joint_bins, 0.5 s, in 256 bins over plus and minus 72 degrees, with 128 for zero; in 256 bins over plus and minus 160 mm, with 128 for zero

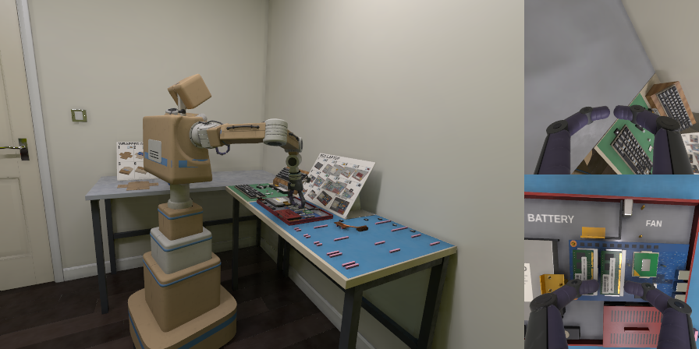R joints 109 68 -121 98 -68 -2 -135, 386 -488 30, 14 -5 -99, -28 -96 1, 32, tips 0 -25 130, 0 24 131. L joints 133 58 -123 119 -53 -9 -76, 493 312 209, 62 -17 -77, 51 -66 55, 4, tips 0 11 130, 0 -10 131. Torso joints 450. Base. Camera -486 -1211 400, 65 74 -19, 76 -65 4

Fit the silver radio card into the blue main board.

127 126 128 125 128 129 127 41 128 133 128 128 124 128 128 128 128 128 128 128 128 9 128 128 128 128 128 128 128 128 128 128
